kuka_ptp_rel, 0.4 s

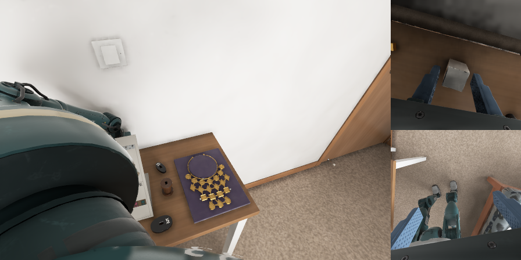R joints -21 137 35 115 -48 77 -137, 373 -242 463, 0 0 -100, 0 -100 0, 110. L joints 12 82 -57 70 -89 40 -130, 278 648 40, 5 12 -99, 89 -46 -1, 48. Torso joints 496. Base. Head 42 42. Camera 92 56 671, 55 50 -67, 67 -74 0

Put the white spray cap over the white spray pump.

L: PTP_REL {A1 -0.01, A2 -1.09, A3 0.02, A4 -1.37, A5 0.23, A6 -0.14, A7 -0.85}
